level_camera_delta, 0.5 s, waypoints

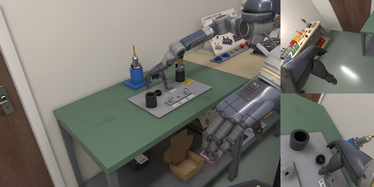R 37 595 1159, 0 100 0, -97 0 25, 89, tips 15 -5 125, 23 98 126, 6 100 125, -10 40 66, -21 40 59. L 159 332 373, 0 100 0, 97 0 22, 96, tips 15 12 123, 21 -106 124, 4 -106 125, -13 -107 122, -28 -104 102. Base. Camera 660, -5 48 88, 100 9 0

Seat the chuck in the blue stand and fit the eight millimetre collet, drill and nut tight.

R502535500500500500477t500510500i501488499m500487500r500500499l499500499 L500500500500500500500 B500500500
